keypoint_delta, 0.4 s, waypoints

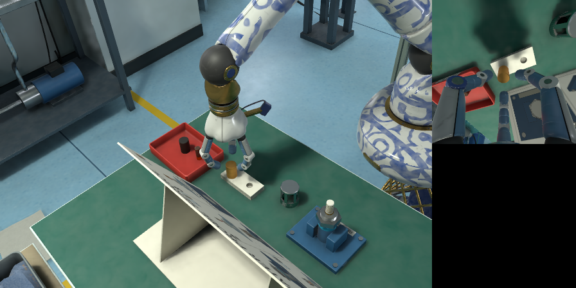R -37 697 672, 0 100 0, -18 0 -98, 46, tips 0 -31 146, 27 15 147, -27 15 147. Camera 1616, -7 69 72, 100 10 0

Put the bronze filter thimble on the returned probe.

R501522500499500495501500504t500502500i497499500m503498500
